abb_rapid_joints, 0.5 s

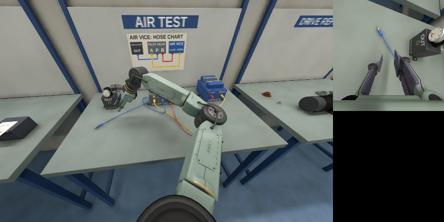R joints 19 92 -74 93 -74 71 -47, 687 386 117, -6 61 -79, 87 43 26, 30. Torso joints 593. Base. Head 11 40. Camera 239 17 512, 75 15 -64, 20 -98 0
MoveAbsJ [19.3,91.5,-73.7,93.4,-74.1,71.0,-46.7], vmax, fine, tool0;
g_MoveTo 29.8;
Set_torso [592.7];
Set_base [0.0,0.0,0.0];
Set_head [11.3,40.0];

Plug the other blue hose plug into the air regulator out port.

MoveAbsJ [7.4,88.8,-72.9,80.4,-67.7,79.3,-69.3], vmax, fine, tool0;
Set_base [-0.1,0.0,0.0];
Set_head [11.4,40.0];
